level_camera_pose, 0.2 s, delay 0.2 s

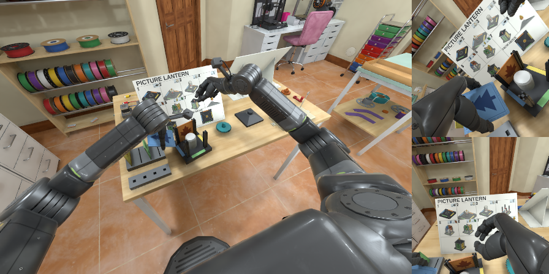R -27 359 532, -66 75 -3, -11 -5 99, 6, tips 15 38 123, 23 60 124, 6 59 124, -10 40 64, -21 39 58. L -175 448 394, -8 100 -2, 34 1 -94, 76, tips 14 0 125, 24 -96 126, 5 -87 126, -10 -43 56, -22 -41 51. Base. Head -23 48. Camera 1466, 0 75 66, 100 0 0
R493590383434575497489495599006t500500500i500500500m500500500r500500500l500500500 L456612349492600498534501406076t500500500i500500500m500500500r500500500l500500500 B500500500 E500500

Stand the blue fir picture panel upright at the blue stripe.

R476574373453587484462497593014t500494502i500501501m500502501r500500501l500500501 L455608349466594495508497400062t501485501i499511501m500503500l501501501
